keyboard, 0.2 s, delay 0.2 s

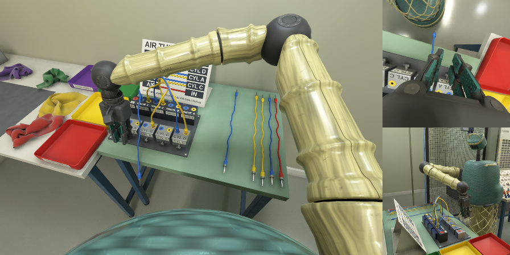R -255 516 404, -6 98 -19, -97 -1 26, 23. Camera 1453, 0 76 65, 100 0 0

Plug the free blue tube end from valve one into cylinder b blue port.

> d10 f24 s19 k3 q3
